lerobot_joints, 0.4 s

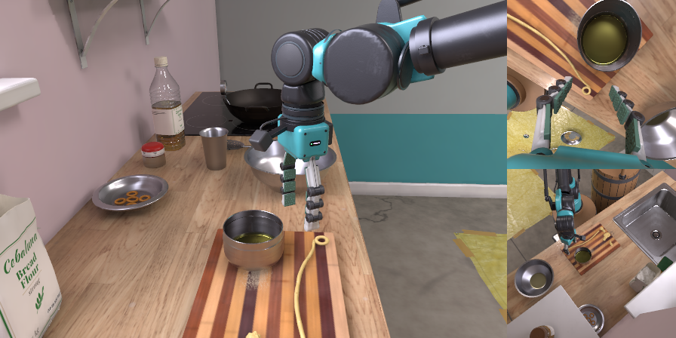R joints -56 0 108 0 90 120, 473 354 97, 0 0 -100, 90 45 0, 74. Camera -89 367 439, 90 10 -43, 10 -99 -3
{"j1.pos": -56.3, "j2.pos": -0.4, "j3.pos": 108.0, "j4.pos": 0.2, "j5.pos": 89.8, "j6.pos": 119.8, "grip.pos": 64}

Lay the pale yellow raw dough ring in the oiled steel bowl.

{"j1.pos": -52.0, "j2.pos": -1.8, "j3.pos": 113.2, "j4.pos": -0.3, "j5.pos": 89.9, "j6.pos": 122.1, "grip.pos": 42}
